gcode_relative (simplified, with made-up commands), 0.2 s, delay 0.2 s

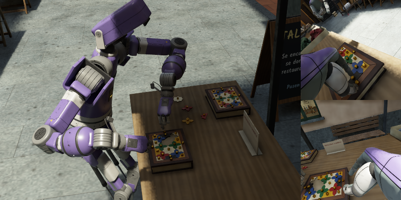R 336 -346 212, -5 71 -70, 100 6 0, 15, tips 15 26 124, 15 68 125, 6 44 74, -10 40 66. L 326 -42 97, 0 0 -100, -8 100 0, 12, tips 15 -27 124, 15 -66 126, 6 -43 74, -10 -40 66. Base. Camera 798 -1457 1135, -30 80 -51, 95 30 -9

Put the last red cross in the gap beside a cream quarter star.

T1 G91 G1 X0.0 Y0.0 Z0.0 A0.0 B0.0 C0.0 S14.4
T2 G91 G1 X6.4 Y40.3 Z0.6 A0.1 B0.0 C6.4 S12.5
